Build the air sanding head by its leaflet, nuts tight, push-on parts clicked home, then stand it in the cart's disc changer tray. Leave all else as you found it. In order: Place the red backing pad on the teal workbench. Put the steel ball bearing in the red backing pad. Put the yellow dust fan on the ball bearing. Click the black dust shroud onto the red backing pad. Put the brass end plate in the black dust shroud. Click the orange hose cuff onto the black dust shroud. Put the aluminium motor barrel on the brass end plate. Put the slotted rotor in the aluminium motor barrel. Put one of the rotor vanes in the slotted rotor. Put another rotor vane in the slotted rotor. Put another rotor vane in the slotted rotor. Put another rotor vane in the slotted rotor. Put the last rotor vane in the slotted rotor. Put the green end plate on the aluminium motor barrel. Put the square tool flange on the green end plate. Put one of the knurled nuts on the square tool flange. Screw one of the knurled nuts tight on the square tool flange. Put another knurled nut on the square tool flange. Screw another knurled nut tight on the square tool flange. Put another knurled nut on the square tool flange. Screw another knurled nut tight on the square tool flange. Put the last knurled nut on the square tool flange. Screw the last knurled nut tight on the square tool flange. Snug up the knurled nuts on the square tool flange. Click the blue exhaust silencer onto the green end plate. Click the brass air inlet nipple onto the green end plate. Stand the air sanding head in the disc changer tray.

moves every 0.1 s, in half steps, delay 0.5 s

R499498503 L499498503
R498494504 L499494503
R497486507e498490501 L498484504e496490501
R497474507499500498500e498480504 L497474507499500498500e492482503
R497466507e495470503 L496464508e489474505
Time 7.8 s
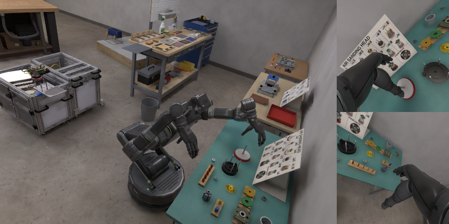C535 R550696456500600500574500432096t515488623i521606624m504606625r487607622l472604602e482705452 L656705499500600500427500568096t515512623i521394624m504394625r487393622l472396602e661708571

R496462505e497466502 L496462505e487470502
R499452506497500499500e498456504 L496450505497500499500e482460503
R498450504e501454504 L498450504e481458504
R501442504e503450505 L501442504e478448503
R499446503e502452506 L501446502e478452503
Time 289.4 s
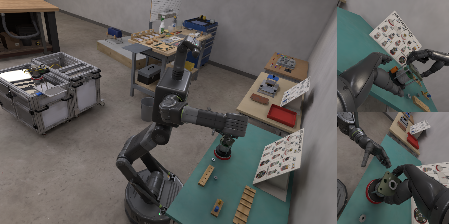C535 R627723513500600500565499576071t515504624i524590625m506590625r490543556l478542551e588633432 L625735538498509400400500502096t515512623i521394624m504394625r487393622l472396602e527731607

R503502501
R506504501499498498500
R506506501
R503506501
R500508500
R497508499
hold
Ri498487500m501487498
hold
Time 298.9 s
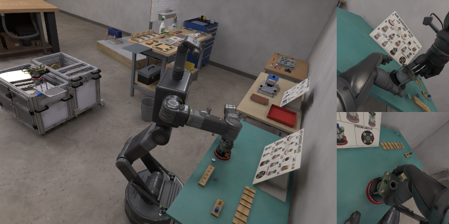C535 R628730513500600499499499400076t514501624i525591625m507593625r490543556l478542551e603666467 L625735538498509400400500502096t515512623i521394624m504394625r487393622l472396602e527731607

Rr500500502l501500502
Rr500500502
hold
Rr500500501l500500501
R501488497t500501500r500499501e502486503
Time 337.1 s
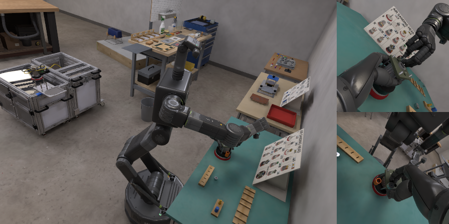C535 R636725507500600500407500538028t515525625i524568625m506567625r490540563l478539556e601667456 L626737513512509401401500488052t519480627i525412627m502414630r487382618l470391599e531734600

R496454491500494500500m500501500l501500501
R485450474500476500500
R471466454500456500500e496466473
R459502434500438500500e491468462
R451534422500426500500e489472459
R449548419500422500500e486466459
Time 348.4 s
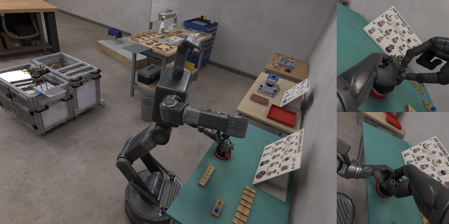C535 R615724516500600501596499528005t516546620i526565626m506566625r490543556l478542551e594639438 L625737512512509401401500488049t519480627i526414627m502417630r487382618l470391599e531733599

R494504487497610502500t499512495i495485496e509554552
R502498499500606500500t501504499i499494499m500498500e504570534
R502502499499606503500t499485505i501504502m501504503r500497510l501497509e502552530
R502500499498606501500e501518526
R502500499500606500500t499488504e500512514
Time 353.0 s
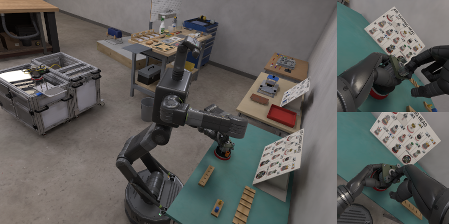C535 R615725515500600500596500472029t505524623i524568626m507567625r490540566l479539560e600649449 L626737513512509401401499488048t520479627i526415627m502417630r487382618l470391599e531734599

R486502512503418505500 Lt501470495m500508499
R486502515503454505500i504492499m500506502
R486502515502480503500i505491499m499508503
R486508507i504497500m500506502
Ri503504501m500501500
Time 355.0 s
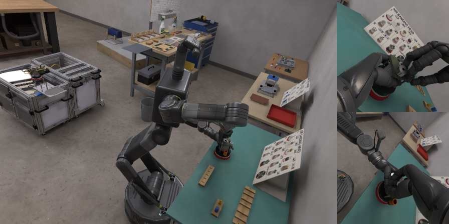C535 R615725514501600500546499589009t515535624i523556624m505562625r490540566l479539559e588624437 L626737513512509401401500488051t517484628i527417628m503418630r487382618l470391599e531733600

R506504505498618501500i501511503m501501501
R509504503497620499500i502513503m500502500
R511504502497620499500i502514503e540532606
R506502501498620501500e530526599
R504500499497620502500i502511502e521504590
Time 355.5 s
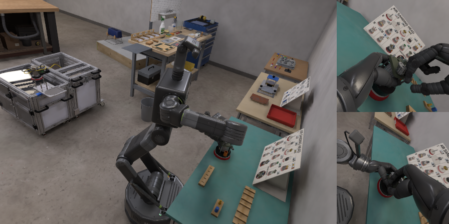C535 R613725515500600501591500542008t515534624i523556624m506558625r490541566l479539560e591644432 L626737512511509401401499488051t517483628i527415627m502418630r487382618l470391599e531734599

R506500501498618501500i502512503e512534570
R506500501497616499500i502513503
R499504498498618501500e502548538
R498504497498618501500e501522526
R499504498499616503500i501504501e500516514
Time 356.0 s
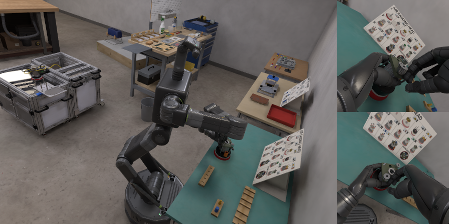C535 R614726516500600502582501443010t515534624i523557624m507560625r490541566l479539560e602654455 L627738512511509401401499488051t517482628i527414627m502418630r487382618l470391599e531734598

R498504501501616502500i500502501
R500500500500618500500i499496499
R502500496498618501500t504499500i499493498e494512467
R504502495498618501500t506497501i499494499e496478456
R506502491498620501500t511496501
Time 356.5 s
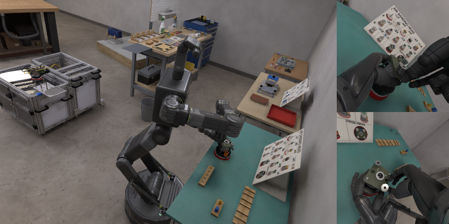C535 R615725515501600500490501401014t515534624i524565626m506560625r490541566l479539560e604661468 L626738512512509401401499488051t516483628i527414627m503418630r487382618l470391599e531733598

R508502490498618501500t514494503i500498500
R508506490499618503500t515490504
R504502495502588503500
R501500497501542502500t502493502
R499498503t499492502
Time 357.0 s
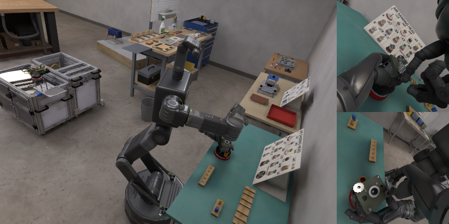C535 R614725517501600500409501458008t505538622i524562626m506560625r490541566l479539560e603663463 L626738512512509401401499488051t517482628i527414627m502417630r487382618l470391599e531734598

Rt497492502
Rt496490502i500501500m500501500
Rt494484501i500506500m500507500
Rt493481501i500507500
Rt492480501
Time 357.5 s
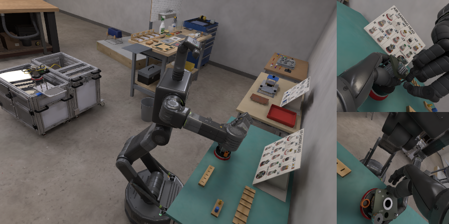C535 R615726515501600500407501536009t521537624i524560626m506560625r490541566l479539560e599665447 L627738512512509401401499488051t517482628i527414627m502417630r487382618l470391599e531734598

Rt492480501
Rt493484501
hold
R498500501498466501500t498497500
R500502500498422501500t498500500
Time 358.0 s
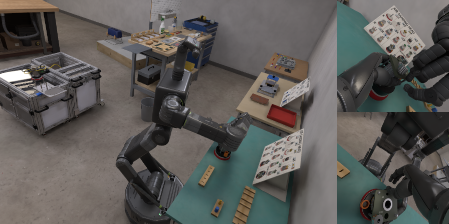C535 R614726515500600500407501536017t520534623i524565626m507566625r490541566l479539560e599665447 L627738512512509401401499488051t517482628i527414627m502417630r487382618l470391599e531734598

R501502504501394502500t499501500
R501502504499386503500t499502500
R498502504498382501500t499504500
R495502503498382501500t496505500e508490553
R495502506499384503500t493505500e504504541
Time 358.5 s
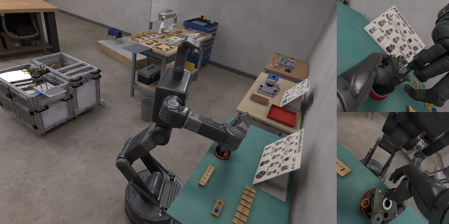C535 R615726515501600499404501528035t513517625i524567626m507567625r490541566l479539560e599665449 L627737512512509401401499488049t516480628i527413627m503419630r487382618l470391599e531734599

R491504508499384503500t489505500e502500523
R488504508499380503500e502496513
R486506507497380502500t486500500e499506496
R491506508498378501500t481494501e497510482
R499504506499380498500t486490501e496498469
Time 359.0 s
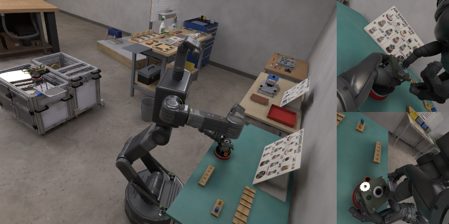C535 R616725514502600500425502434031t522521625i524567626m506567625r490541566l479539560e603661466 L626737513512509401401499488051t516482628i527415627m503418630r487382618l470391599e531734600

R503500501499382498500t498497500
R504498502499384498500t503500500i502500500
R505498504502384499500t506501500i502500500
R506498505503382498500i503502500
R506500513504380499500
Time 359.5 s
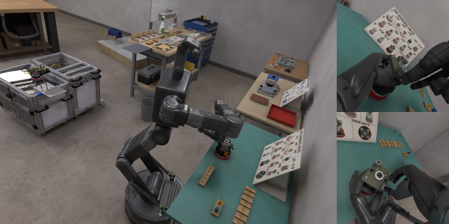C535 R614726515500600501519501402024t514528624i523568626m506567625r490541566l478539560e603662466 L627737513513509401401499487051t516482628i527414627m503418630r487382618l470391599e531734600

R501500502501382502500t501500500i503505502
R499500498501382502500i503506502m500502501
R497500499503382501500i503506502
R495502506503388501500i504508502m500505502
R495502511503398501500i504510502m500506503e485424510
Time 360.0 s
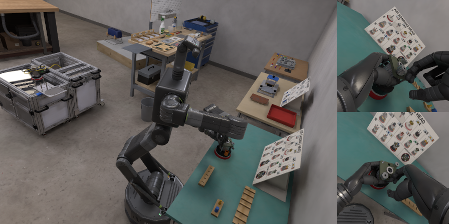C535 R614726515500600500595500468024t514526624i522563624m506567625r490541566l478539560e600650450 L627737514512508401401499488047t515478628i527412627m503419630r487382618l470391599e532733601

R500502510501416502500i504513502m500506503e502404555
R500500510501450502500m501509504e506436551
R498502511501480502500i501508501m501513504e507476527
Ri501506501m502515505
Ri500505501m502517505
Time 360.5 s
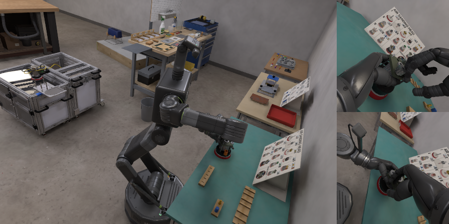C535 R614726514500600499576501566021t515526624i523560624m506564624r490541566l479539560e589638430 L627737514512508401401499488049t516480628i527412627m503418630r487382618l470391599e532733602

Rt500504500i498497500m503506504
Rt500506500i497492499m502502503
Ri497491499m502502502
Rt500502500i498497500l500500499
Rt501508498i499496499m501502501r500500498l500500498
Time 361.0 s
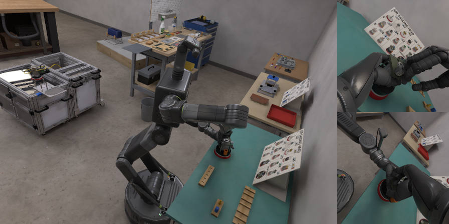C535 R615726514501600500546500589023t515526624i526569626m504559623r490541566l479539560e589625436 L627737514511508401401499488051t516482628i527414627m504418631r487382618l470391599e533733602

Rt501514496i499493498m501500500r500500497l501500497
R491502508499506503500t501514495m501500500r500500497
R491502511501536504500t499495502i500502501m501510505r500500502l500500501e502556467
R492502513501568504500t499491503m502514506r500500502e505590462
R495500511499592503500m502516506r500500502l500500502e517592486
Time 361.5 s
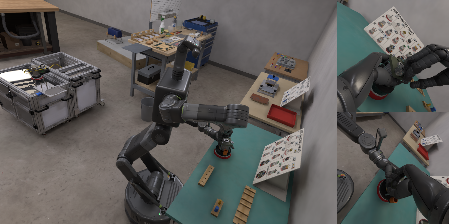C535 R615726514501600500546500589011t515532624i524561625m505554622r490541566l479539560e589625437 L627737514511508401401500488049t516481628i527414627m503419630r487382618l470391599e532733602

R500500507500606500500m502516505e533578526
R505500507500614500500i501503500m501514504
R506500505500616500500i501505501m501510503
R506502501497616499500i501508502 L492498496501498497500
R504502499497618499500i502511503m500505502e540536604
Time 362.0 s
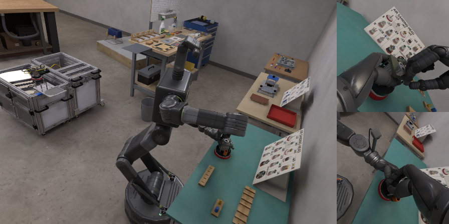C535 R614726515499600500566500575003t515537624i523558625m506552622r490540565l479539559e589635431 L627737514512509401401499488051t517482628i527414627m503418630r487382618l470391599e532734601

R502504499498620501500i502510503m499502501e531526598
R499504498498618501500i500503501m499502501e523500596
R499502498498618501500i500501501m499500501e514530576
R498502497498616501500m500497499
R497502495499618503500m500495498e502548538
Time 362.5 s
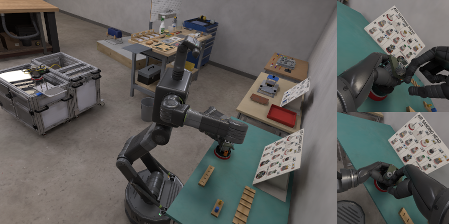C535 R614725517500600502599500485011t515534624i523554623m507565626r490540566l479539560e598651445 L627737513511509401401499489050t517481628i527413627m502418630r487382618l470391599e532733600

R498502497499616503500m500495498e502518530
R497504499500618500500e500514522
R497502499500616500500
R499498498500616500500i500499499e498518490 L495500496
R501498494501618502500
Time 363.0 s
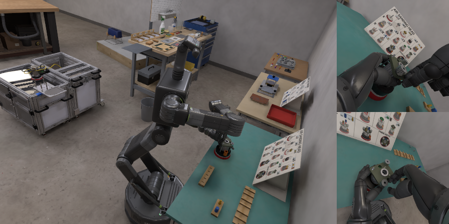C535 R615725517501600501535501406014t515534624i524560626m506565627r490540566l479539560e603659465 L627737513512509401401499488051t516482628i527413627m503418630r487382618l470391599e531734599

R503498493500616500500t505498501e498484462
R504498492500618500500t506495502e496468449
R505498497500618500500t506493502e488486430
R501500497501618502500t503494501
R499500496501592502500t503493501e476520424
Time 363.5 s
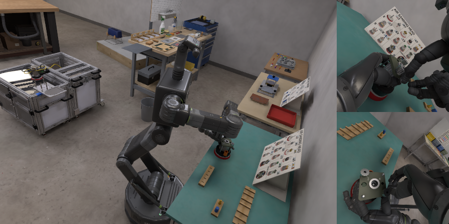C535 R614726517501600500437501423011t511535624i524561626m506560625r490540566l479539560e603664469 L627737514512508401401499488051t517482628i527413627m503418630r487382618l470391599e532733600

R499498496501548502500t502493502
Rt500493502
Rt499493502
hold
Rt498486501i500506500m500506500
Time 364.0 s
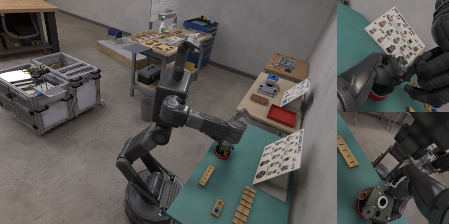C535 R615726517501600498401501516009t516537624i524560625m506560625r490540566l479539560e601662454 L627737514512508401401499488051t517482628i527413627m503418630r487382618l470391599e531734599

Rt497483501i500507500m500507500
Rt496482501
Rt496482501
Rt495482501
Rt495482502
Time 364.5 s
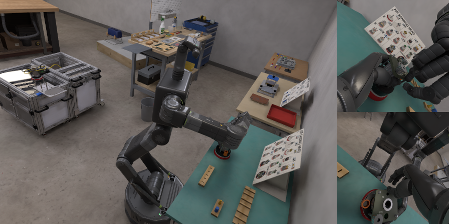C535 R614726516500600498407500536011t518535624i524560625m506560625r490540566l479539560e599664448 L627737513512509401401499488051t517482628i527413627m503418630r487382618l470391599e531734600

R505500497502476499500t495481502
R505500497501432497500t494481502
R506500501501398497500t494480502
R505502504500386500500t493479502
R499502503498384501500t496491501e511504568
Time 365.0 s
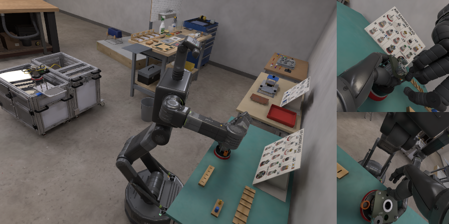C535 R614726516499600499407500536022t517530623i524567625m506567625r490540566l479539560e599664448 L627737513512508401401499488051t517482628i527413627m503418630r487382618l470391599e531734600

R497502502498386501500t495497500
R493502505498384501500t492502500
R493504507499382503500t488505500e502496528
R488504508498380504500t487508500e500504510
R487504506498380504500t481512499e499504496
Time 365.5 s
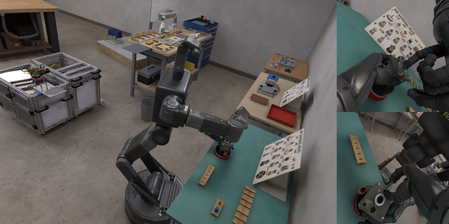C535 R615725516501600500403501474038t515515625i524567625m506567625r490540566l479539560e603662461 L627737513512508401401499488050t517481628i527413627m503419630r487382618l470391599e531734600

R493502497498382501500t494508498i499495499m500496498r500500499l500500499e498504480
R498498497500384500500t505525493i498487497m499488496r500500497l500500497e497488468
R501498497499386498500t507526492i499486496m499487495l501500497
R502498499499386498500t504520494i500493498m500493497r500500497
R499498498500384500500t500489504i502511503m501511504r500500502l500500502
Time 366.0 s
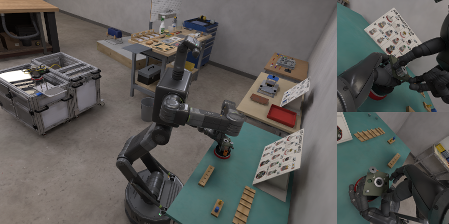C535 R615726517502600501474502403044t520509626i524568625m506567625r490540566l479539560e604661469 L626737513513508401401500487049t516481628i528415627m503420630r487382618l470391599e531733600

R498498497500384500500r500500502l500500502
R498498497500386500500i501512503
R501498497501386502500i501511502r500500501l500500501
R502500499501386502500i501510502r500500501
R499502503503386501500i502508502m500504501
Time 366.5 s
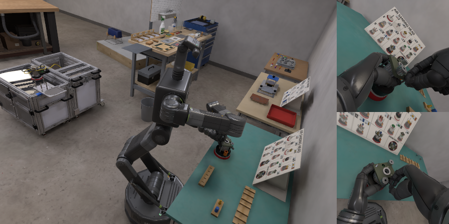C535 R614726517501600501571500430000t516543618i522554622m505555620r490540563l479539557e603655460 L627737514512508401401499487050t517482628i527414627m503419630r487382618l470391599e531733600

R496504505501390502500e465448456
R494506509501398504500i504505501
R489508512502408506500i505505501m500501501
R495508511502444503500i505509502m500499500e506442547
R496508512499476503500i504509502m501504501e509480530
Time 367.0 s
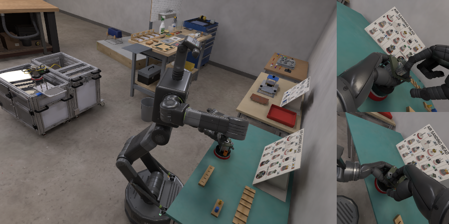C535 R614725516500600500596500527025t515526624i522567625m506566625r490540565l479539559e594642438 L627737514512508401401499488047t517480628i527414627m503421630r487382618l470391599e531733600

Ri503509501m502506501e510498518
Rm503507502
Ri501507501m503509503
Rt500503500i499500501m502504503
Rt500505500i498496500m502499502
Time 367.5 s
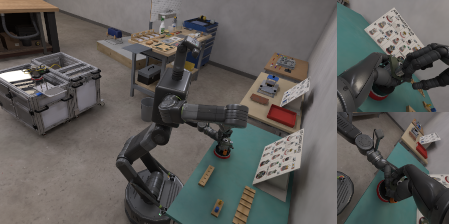C535 R615725515501600501547499588023t515526624i524565625m504563624r490540566l479539559e589625437 L626737514512508401401500488049t517482628i527415627m503420630r487382618l470391599e532733602

Rt500505500i498494500m502499501
Rt500505500i498495500 Lm500508499
Rt500504499i499498500m502501501 Lt502468495
Rt500511497i498494498m501498500r500500498l500500498
R490510507498504504500t499501500i499500500m501504502r500500501l500500501
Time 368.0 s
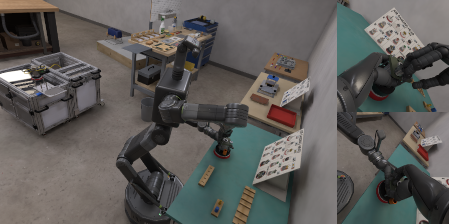C535 R615725515501600501545499589023t515527624i526567626m505562624r490540566l479539559e589625437 L626737514512508401401500488049t516482628i527416627m503421630r487382618l470391599e532733602

R487514506499532506500m501506502r500500501l500500501e504556471
R489516505499564506500m501510503e505594455
R492516503498586504500i501503501m502511504e515604475
R497516502498602504500m502511504e531588520
R502516503498614504500i501504501m503509503e545568554
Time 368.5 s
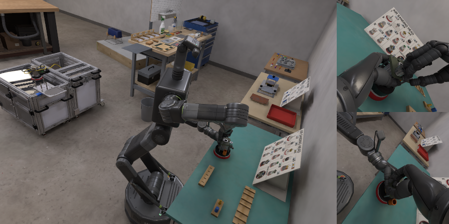C535 R615725515501600501545499589007t516535623i524559625m505555623r490540565l479539559e589624438 L626737514512509401401500488051t516484628i528416627m503420630r487382618l470391599e531733601

R505510504498616504500i500507501e550552582
R506510498497618502500i501510502
R508510497498620501500i501513503m501504502e541546601
R506508498498620501500i502513504m501503503e532540595
R502506499498620504500e524510595
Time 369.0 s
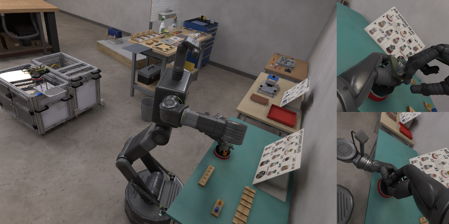C535 R613725516499600502587500549009t515534624i524556624m506560625r490540566l479539560e591643431 L627737513512509401401499488051t516483628i527414627m502419631r487382618l470391599e532733600

R502504499499620503500m500502502
R503502498498620501500m498499500e506560554
R503502493497620502500i502512503m498496498e502556538
R503502493498620501500i502513503e502522535
R502500496498618501500i503511502e502508523
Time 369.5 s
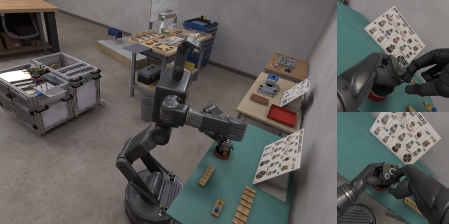C535 R614726517501600503587501450011t515534624i523558624m508562626r490540566l479539560e601655454 L627737513512509401401499488050t516482628i527414627m503420630r487382618l470391599e531733600

R501500497498618501500
R499498498498618501500i500498500
R502498496500618500500t504499501i499493499
R504500492500618500500t508498501i498493498e495500462
R506504491499618503500t511495502i499495499e495474447
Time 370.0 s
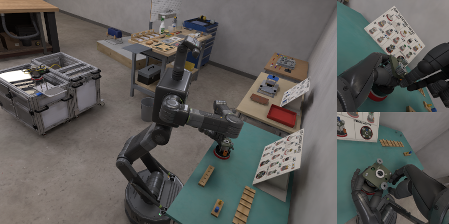C535 R614727517502600502499502400013t515534624i523562626m507561626r490540566l479539560e603662468 L627737513512509401401499488049t516481628i527414627m503420631r487382618l470391599e531734600

R505506494499618503500t512492503e490486436
R503504498501618502500t507491502e480516422
R502500496501602502500
R501500494501558504500t502490503
R501500497499520503500t500489503
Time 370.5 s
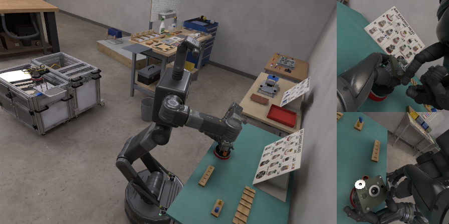C535 R613726517503600500413502451007t508540622i524562626m507561626r490540566l479539560e603666464 L627737513512508401401499488051t517482628i527413627m503419631r487382618l470391599e532734600

Rt498489503
Rt497488503
Rt496484502i500504500m500503500
Rt495478501i500507499m500507499
Rt495476501i500506500
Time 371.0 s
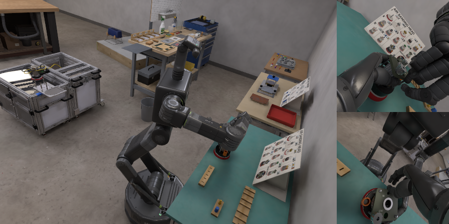C535 R614727516501600498406501535008t520538623i524560626m507561626r490540566l479539560e599667448 L627737513512509401401499488051t516482628i527413627m503419631r487382618l470391599e532733600

Rt494476501i500504500m500504500
Rt493475501
Rt493475502
R506502498500484500500t492474502
R507502500500440500500t492474503
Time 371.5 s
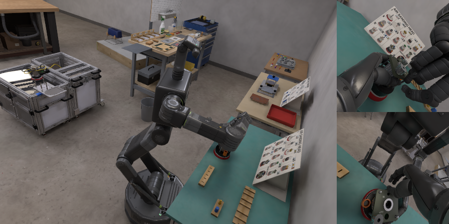C535 R614727516501600498407501536013t519536623i524563625m507564625r490540566l479539560e599667448 L627737513512508401401499488051t516482628i527413627m503419631r487382618l470391599e532733600

R507504500500404500500t492474502
R508504502500388500500t491473503
R508506504500384500500t489472503
R502508503498382501500t494486501
R496510505498382504500t495504500e506494547 Lt501464494
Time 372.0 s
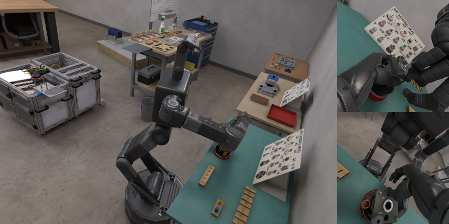C535 R613726516501600498405501532022t518530622i524567625m507568625r490540566l479539560e599666449 L627737513512508401401499488049t516481628i527413627m503420631r487382618l470391599e532733600

R492508503496382505500t498518499e503506532 Lt500471495
R493504500495384503500t499524498e501504516
R495498496497386499500t502520498e499500496
R498498497498384501500t502512498e498500480
R496500498498384501500t502501500e496502466
